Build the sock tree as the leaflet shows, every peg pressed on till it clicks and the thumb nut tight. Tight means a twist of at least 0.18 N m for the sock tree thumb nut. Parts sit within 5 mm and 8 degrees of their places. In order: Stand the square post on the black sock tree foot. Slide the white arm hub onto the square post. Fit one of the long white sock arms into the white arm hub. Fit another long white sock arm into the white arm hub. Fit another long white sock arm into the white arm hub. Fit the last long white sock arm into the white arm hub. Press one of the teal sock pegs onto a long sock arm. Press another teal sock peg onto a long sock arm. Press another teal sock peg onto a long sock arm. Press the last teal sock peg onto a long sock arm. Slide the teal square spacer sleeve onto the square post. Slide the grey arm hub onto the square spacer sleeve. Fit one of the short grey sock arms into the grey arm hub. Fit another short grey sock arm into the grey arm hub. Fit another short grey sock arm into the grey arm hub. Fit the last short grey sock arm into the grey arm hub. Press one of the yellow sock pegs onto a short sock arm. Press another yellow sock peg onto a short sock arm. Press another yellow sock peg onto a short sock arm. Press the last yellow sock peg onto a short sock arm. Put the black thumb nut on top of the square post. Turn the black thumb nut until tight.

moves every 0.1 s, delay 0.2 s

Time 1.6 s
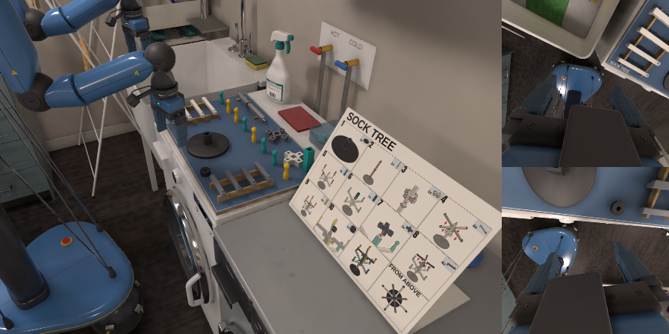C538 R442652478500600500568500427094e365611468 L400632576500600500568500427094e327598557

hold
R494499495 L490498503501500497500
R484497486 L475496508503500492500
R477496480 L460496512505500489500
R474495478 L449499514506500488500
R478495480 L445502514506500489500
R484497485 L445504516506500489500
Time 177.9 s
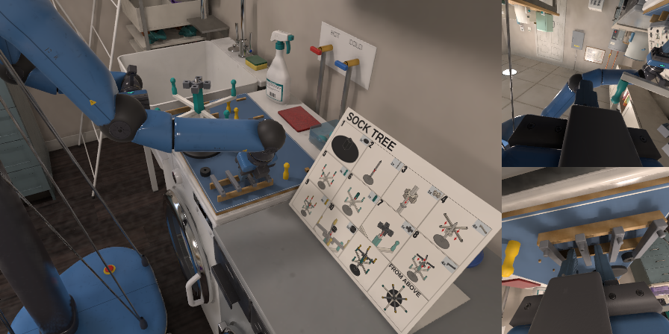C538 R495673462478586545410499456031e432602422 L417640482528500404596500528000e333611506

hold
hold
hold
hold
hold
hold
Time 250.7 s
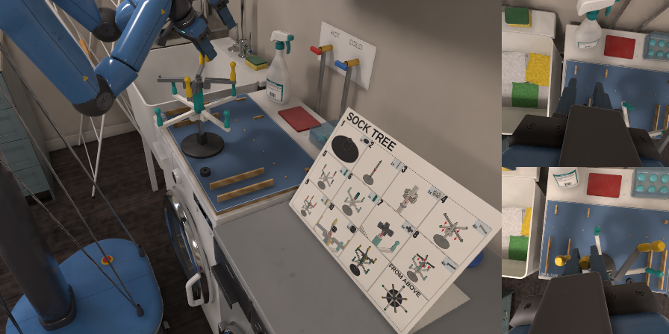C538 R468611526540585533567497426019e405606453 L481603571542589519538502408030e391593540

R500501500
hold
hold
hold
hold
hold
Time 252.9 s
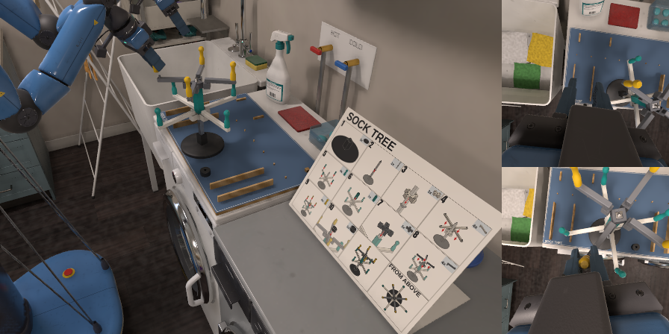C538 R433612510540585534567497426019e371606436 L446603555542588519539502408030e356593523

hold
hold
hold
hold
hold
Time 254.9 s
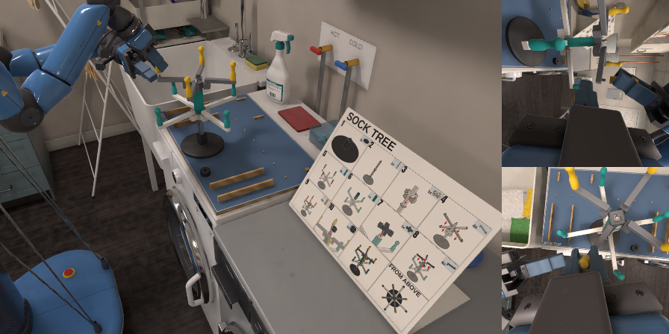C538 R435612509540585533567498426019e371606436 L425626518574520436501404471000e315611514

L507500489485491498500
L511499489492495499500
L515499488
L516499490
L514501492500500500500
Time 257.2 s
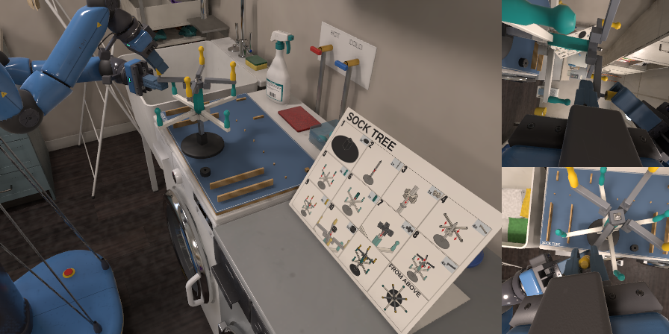C538 R434614509541585532567496426019e370606436 L435626506584500445500400500000e313611510

R502511500 L501496500
hold
hold
hold
R499502498 L500499501
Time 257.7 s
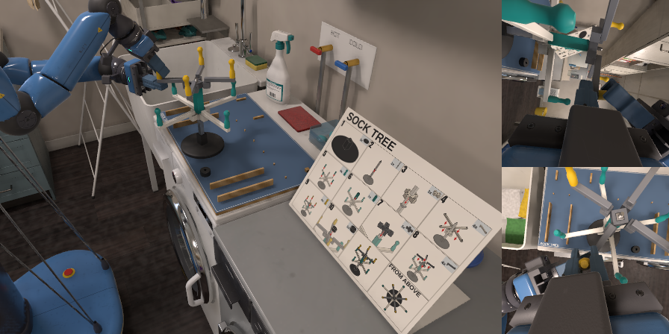C538 R435617510542585532567495426019e370607435 L435626506584501445501400500000e312611510

R498499498499500501514 L501501501
R499500498499501501512 L501502501
R500500499 L500502500
hold
hold
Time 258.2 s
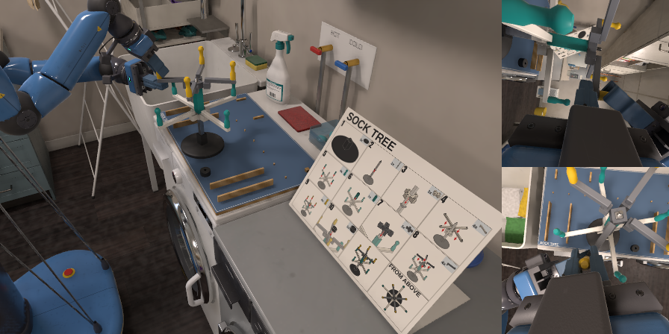C538 R435617509541585531566495425022e370607435 L436625506584500445500400500000e313611510

hold
hold
hold
R486500490 L484501509
R474499478 L467500516500500501500
R478494464499500502500 L457497502500500502500
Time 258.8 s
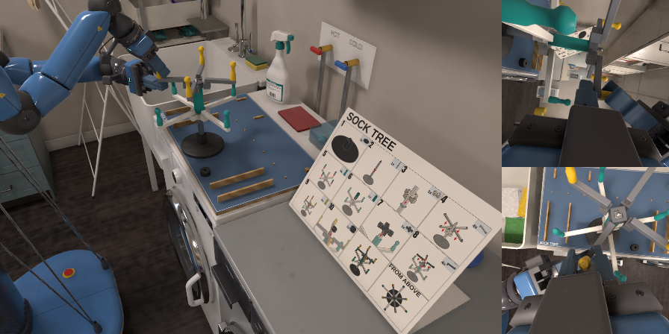C538 R434617509541586531566495425031e370607435 L435626507584500445500400500000e313611510

R491491452497500505514 L456493484500500502500
R507501446495501506500 L464494480500500500500
R521515448495502506500 L477496486500500497500
R528527454495502506500 L490498493
R528534460495503505500
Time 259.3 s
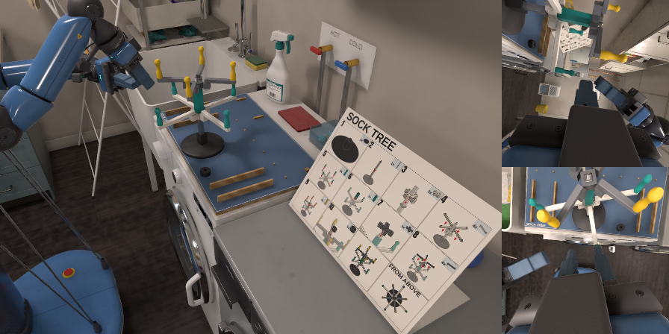C538 R429616486536589527566496425031e364610424 L414624504584502446502400500000e295611503

R526539465495505505500
R524543469496506504500
R525546478497507503500 L498499500
R528548489499509501500
R533547502501509500500
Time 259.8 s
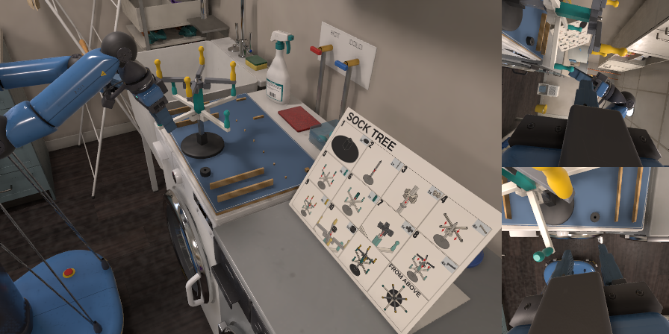C538 R444637466528594517560497420045e363611418 L413624504584500446500400500000e292611501

R535546511502509499500
R532542515503508498500
R527536514503506497500
R519526510503504497500
R512518507502502498500
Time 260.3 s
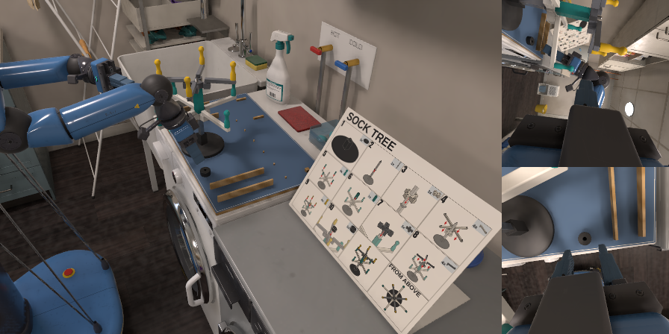C538 R461663469531594515547499412045e372609421 L412624503584500446500400500000e292611501

R506509504501501499500
hold
hold
hold
R500508501
R499516501
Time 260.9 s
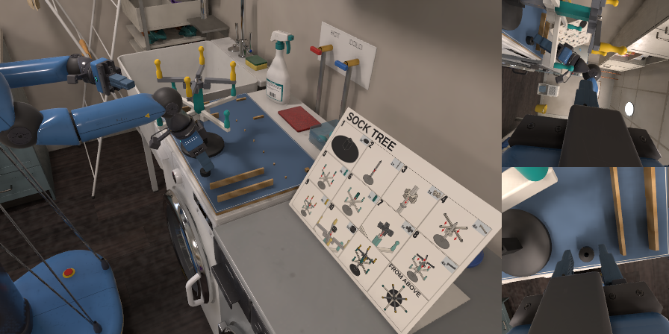C538 R466669471533593516544500410045e376608424 L412624503584500446500400500000e292611501

R499516500
R500512499500500499460
R500506499500500499460
R499502500500500500460
hold
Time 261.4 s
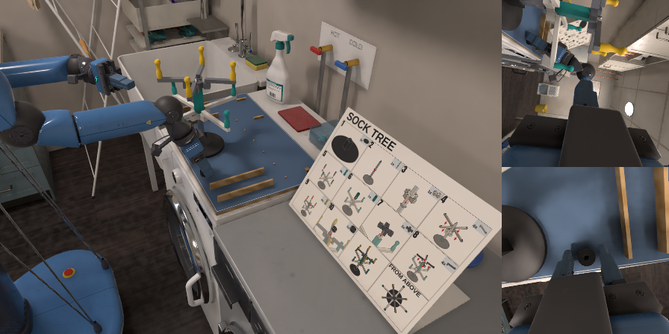C538 R466676472534593516544500410045e377607424 L412624503584500446500400500000e292611501

hold
R500499500500500500469
hold
hold
hold
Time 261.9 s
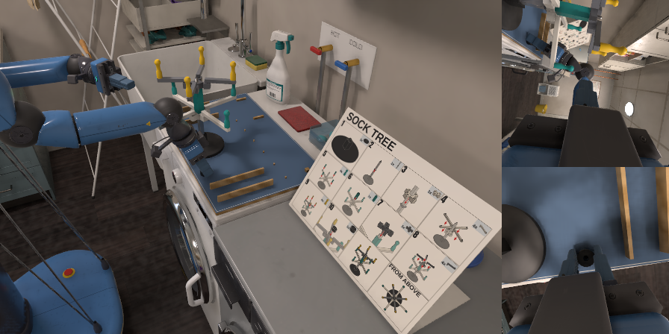C538 R466676472534593516544500410029e377607424 L412624503584500446500400500000e292611501

R500500500
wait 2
R498482499501500500500
R493465498502499500500
R483456499504498501500
R473453501505497501500
R468451504505497501500
R468450508504496501500
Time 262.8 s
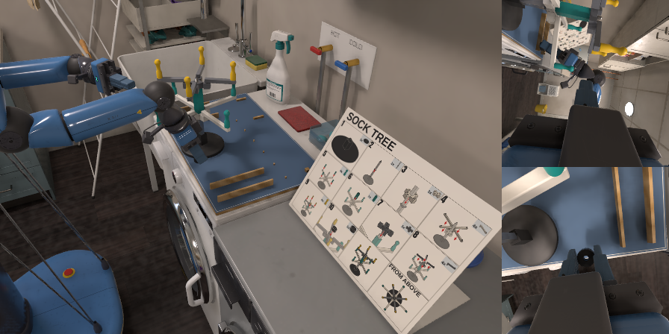C538 R461661471533592521546504411029e372609421 L412624503584500446500400500000e292611501

R472449513504495500500
R477448519503495500500
R486449526502495501500
R496450533501495500500
R507455538500494500500
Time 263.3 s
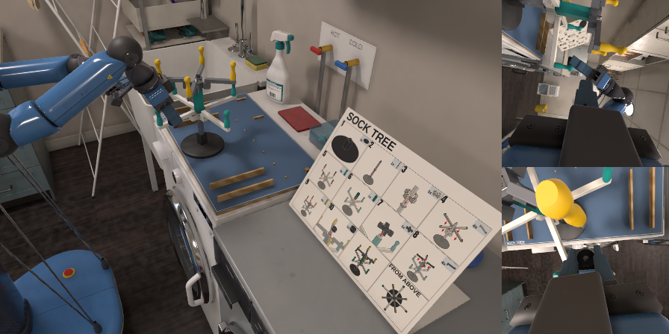C538 R446633478531590530553510416029e365611419 L412624503584500446500400500000e292611501

R515460541498494500500
R521468542496494499500
R524477540495494498500
R525490531494494498500
R522502520495495499500
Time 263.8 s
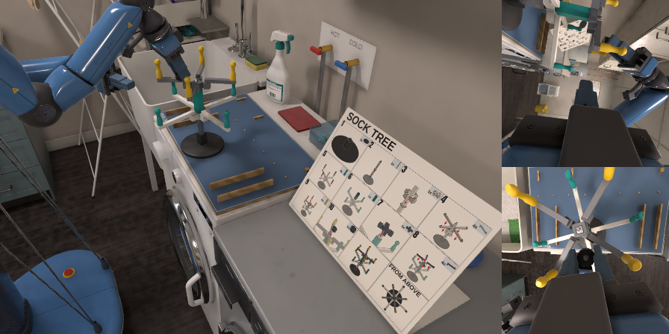C538 R452612500529591530562506422029e383603436 L412624503584500446500400500000e292611501

R513508509497497499500
R504510501
R499509499
R499506499
hold
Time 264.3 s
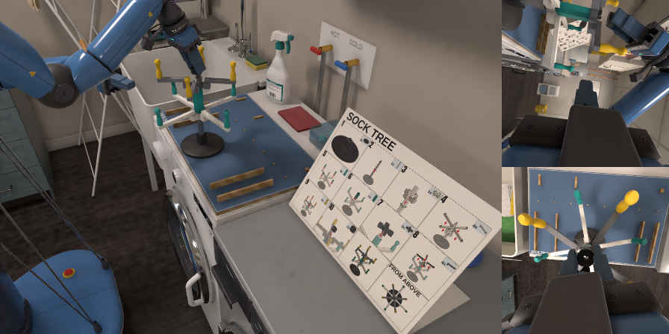C538 R460614507528593525566500425029e391596445 L412624503584500446500400500000e292611501

hold
hold
R500506500
R499511500
R498510500
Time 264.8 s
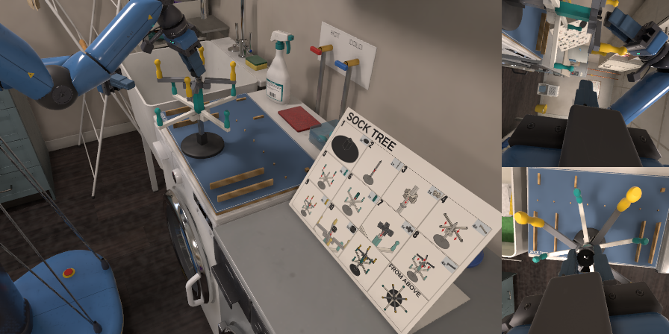C538 R460615507528592525566500425029e390596445 L412624503584500446500400500000e292611501

R499506500
R500503500
hold
hold
hold
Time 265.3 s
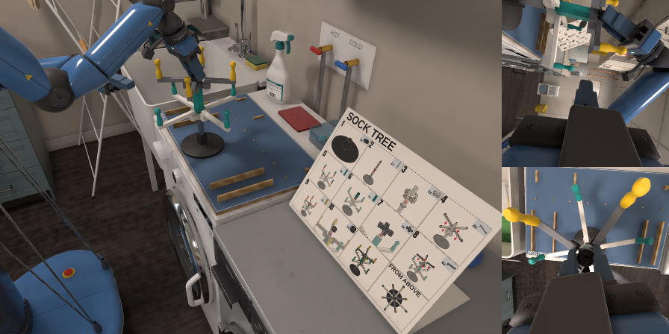C538 R460619507529592525566500425029e389597444 L412624503584500446500400500000e292611501

R500500500501500500515
hold
hold
hold
hold
hold
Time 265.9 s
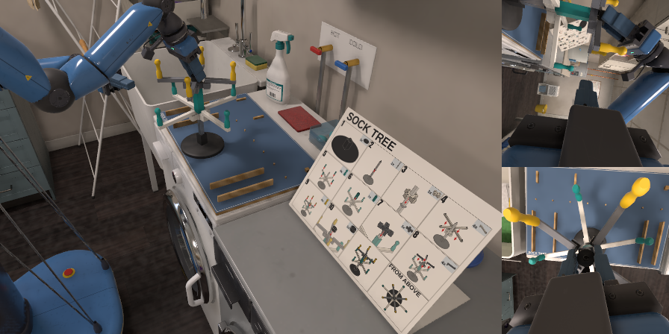C538 R460619507529592526566501425038e389597443 L412624503584500446500400500000e292611501

hold
hold
R498485497 L506496500496506507500
R494472493501501500500 L514491502492512514500
R482477483503503500500 L522486510490513520500
R470493472504505501500 L526482518491512525540
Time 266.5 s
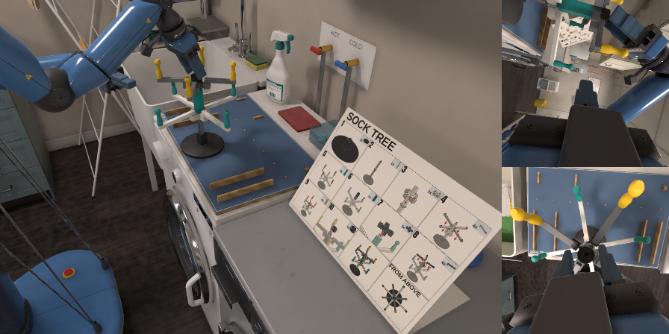C538 R459614506529592527566501425044e389597444 L414622503580503440507400504000e294611502

R468511466503507502500 L528479523493508529540
R472525464501508503500 L528478524495503532540
R483536464499507504500 L526481520497498533540
R495542465498506504500 L525485516499493532528
R505544466497506504500 L524490510501489531500
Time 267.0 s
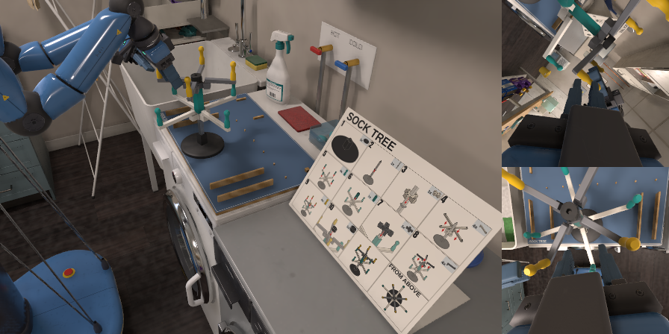C538 R445618490529592527557506418044e377606432 L429612514562531428557419514023e321610517

R511543467495505503500 L523493506501486530500
R514541466495504503500 L522496501502483528500
R515539465495504503500 L521498497503482527500
R513534466496504502500 L520499494503480526500
R509527470496503501500 L520499492504479525500
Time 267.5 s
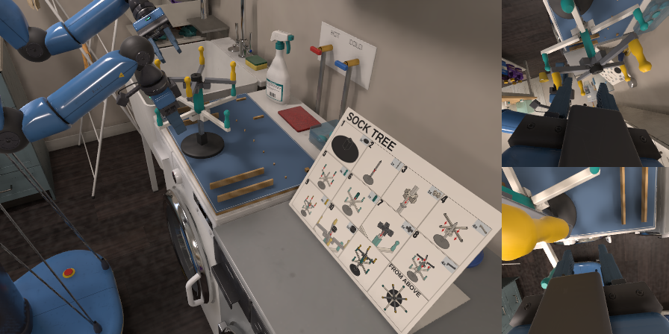C538 R450641471525595518549504413044e370609422 L441608518550564443586461532044e342602524

R507518477497502501500 L520500489505478524500
R505512483 L520500488506477523500
R503506491499500500500 L519501488507477521500
L517502488507476520500
L514504488508475520500
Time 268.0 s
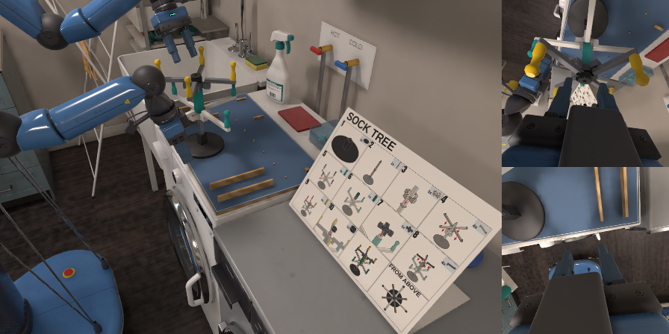C538 R454653458523597512545501411044e369610418 L453608513533588467575496566044e360591519

L512506490510476519500
L507508492510478516500
L503510494509481513500
L500510496508486510500
L498508498506490506500
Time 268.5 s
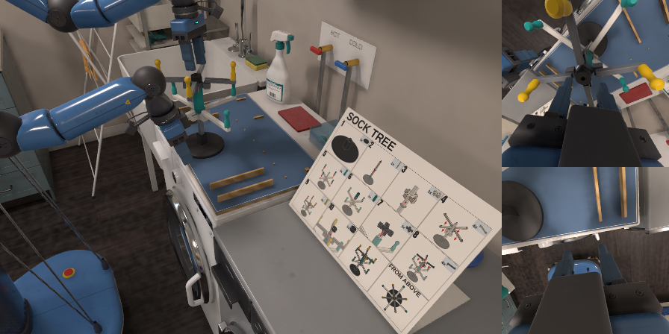C538 R454653458523597512545500411044e369610418 L459612507508599493539504592044e376575510

L498504499503495503500
hold
hold
hold
L500506500
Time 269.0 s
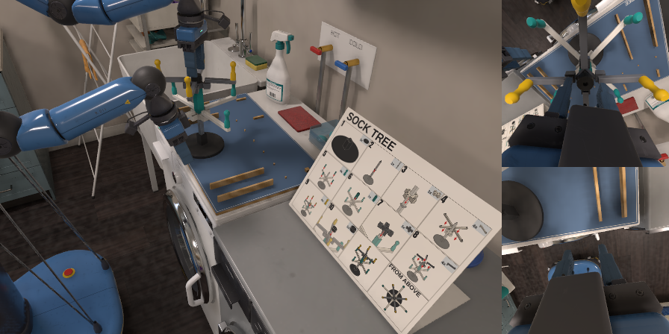C538 R454653458523597512545500411044e369610418 L459615506500600500527500596044e380570506

L501512500500500500460
L500509500500500500460
L500502500500500500460
hold
L500499500500500500460
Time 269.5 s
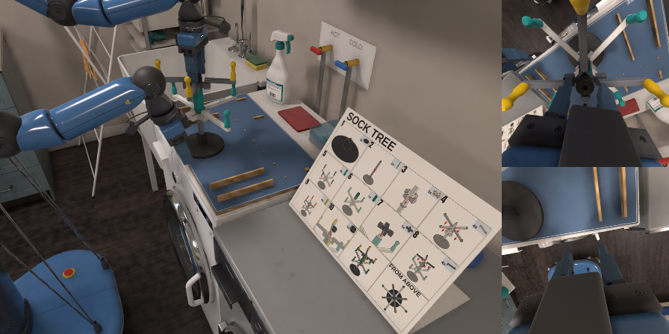C538 R454653458523597512545500411044e369610418 L459619506500600500527500596044e380570507

L500499500500500500471
hold
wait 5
L499499499
hold
hold
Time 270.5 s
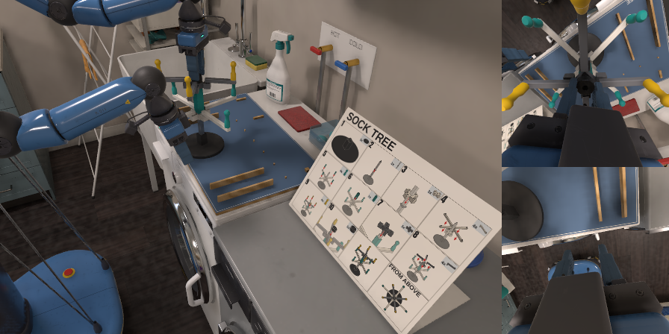C538 R454653458523597512545500411044e369610418 L459618506500600500527500596029e380570507

hold
L499499500499524500500
L499499500499547500500
L499499500500554500500
L500499500500556500500
L500499501500556500500
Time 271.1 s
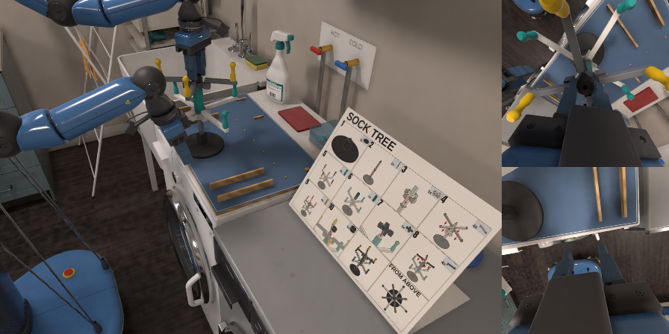C538 R454653458523597512545500411044e369610418 L459618506500600500559500581029e380571507

L500499501500555500500
L500499501500556500500
L500499501500556500500
L499499501500555500500
L499499500500555500500
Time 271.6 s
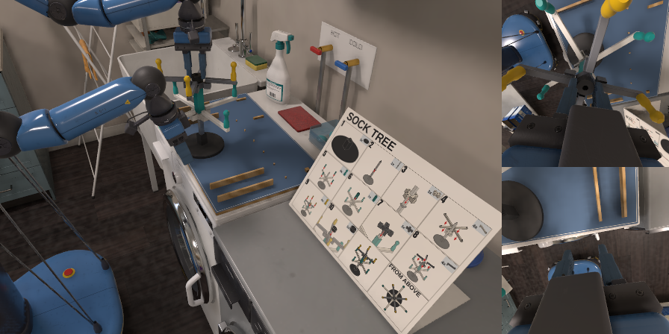C538 R454653458523597512545500411044e369610418 L459619506500600500599500488029e380570507

L499499500500556500500
L500499500501556500500
L500499500501556500500
L500499500501556500500
L500499500500555500500
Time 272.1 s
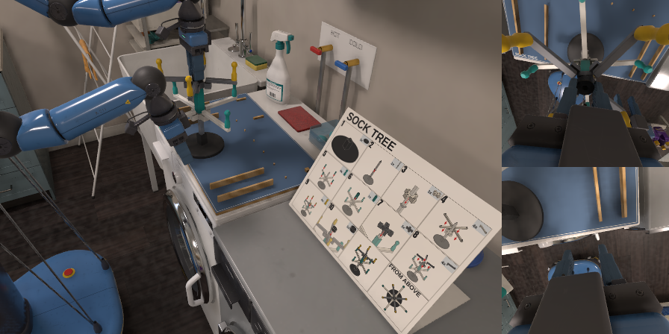C538 R454653458523597512545500411044e369610418 L459619506500600499537500407029e380570507

L500499500500555500500
L500499500501556499500
L499499500501556499500
L499499500500556500500
L500499500500555500500
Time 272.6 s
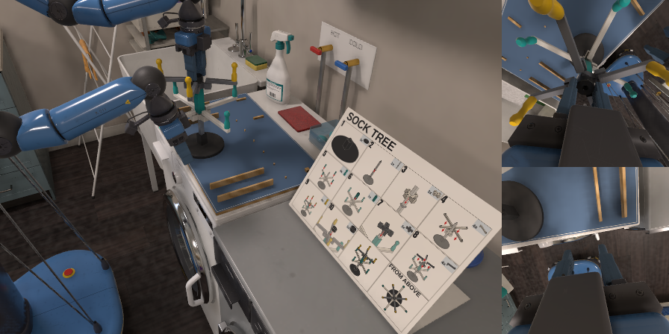C538 R454653458523597512545500411044e369610418 L459619506500600500437500423029e380570507

L500499500500555500500
L499499500500556499500
L499499500500556499500
L500499500500556500500
L500499500500555500500
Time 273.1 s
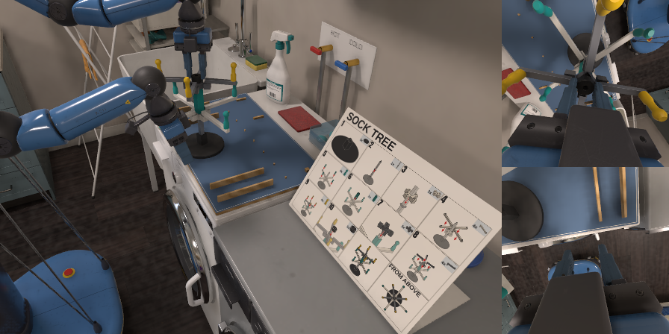C538 R454653458523597512545500411044e369610418 L459619506500600500402500518029e380571507

L500499500500553499500
L500499500500543499500
L499499500501530500514
L499499500501515500510
L500499500500504500500
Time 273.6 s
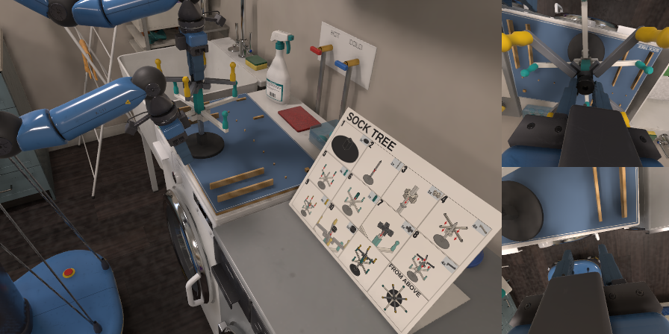C538 R454653458523597512545500411044e369610418 L459619507500600500460500592029e380571507

hold
L499500500500500500500
hold
L500500500500496500500
L500500500500476500500
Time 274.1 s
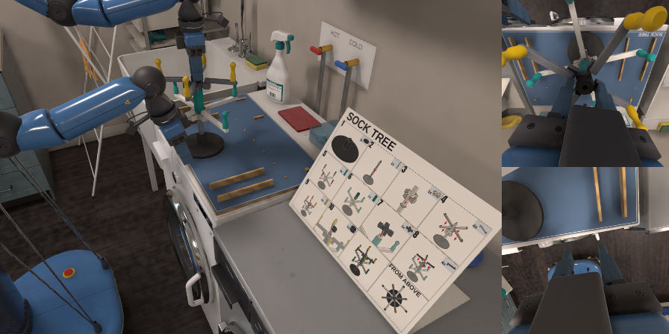C538 R454653458523597512545500411044e369610418 L459618507500600500473500596039e380571507

L499499500500455500500
L499499500500446500500
L500499500500445500500
L500499500500444500500
L500500500500444500500
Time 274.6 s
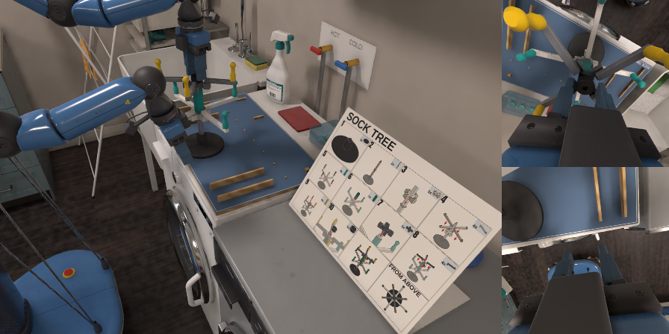C538 R454653458523597512545500411044e369610418 L459618507500600500425500567039e379571507

L500500500500445500500
L500500500500445500500
L499499500500444500500
L499499500500444500500
L500500500500444500500
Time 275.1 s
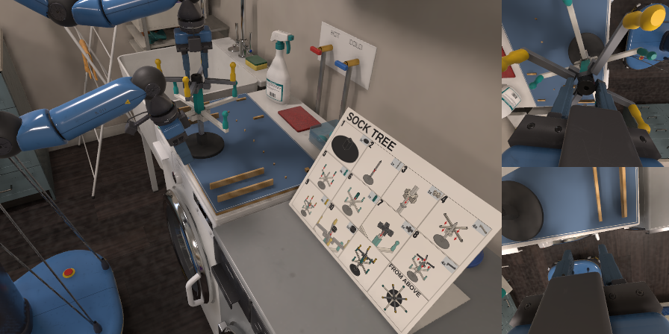C538 R454653458523597512545500411044e369610418 L459618507500600500406500467039e380571507

L500500500500444500500
L500499499500444500500
L500499499500444500500
L500500500500445500500
L500500500500445500500
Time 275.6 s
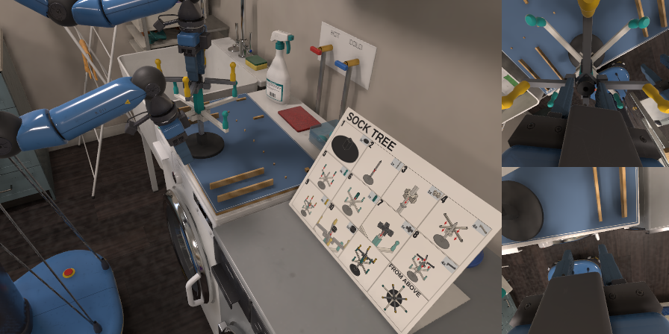C538 R454653458523597512545500411044e369610418 L459618506500600500484500401039e380570507

L500499500500444500500
L500499500500444499500
L499499500500444499500
L499500500499444500500
L500500500499445500500
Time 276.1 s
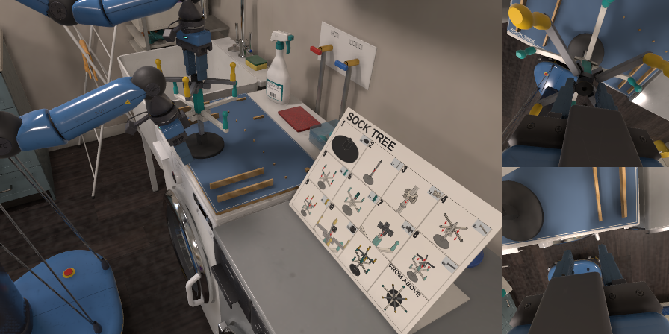C538 R454653458523597512545500411044e369610418 L459618506500600500579500439039e380570506

L500500500500445500500
L500499500500444500500
L500499500500444500500
L500500500500444500500
L500500499500447500500
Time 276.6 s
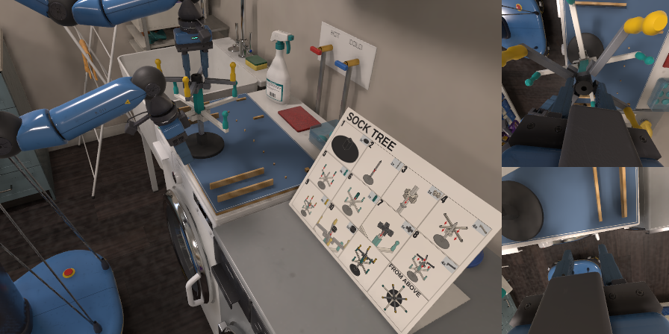C538 R454653458523597512545500411044e369610418 L459618506500600500592500540039e380570507

L499499499500458500500
L499499500500470500461
L500500500500484500500
L500500500
hold
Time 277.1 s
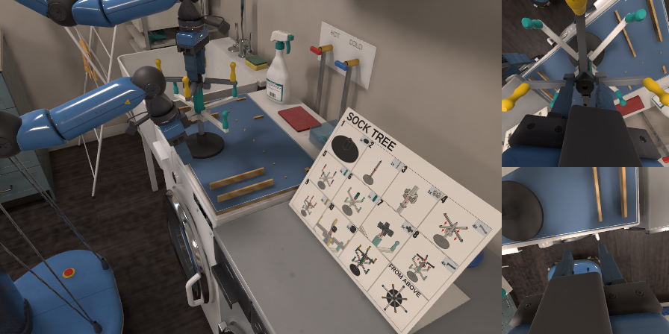C538 R454653458523597512545500411044e369610418 L459618506500600500529500596039e380571507

hold
hold
L500500500500524500500
L500500500500548500500
L500500500500555500500
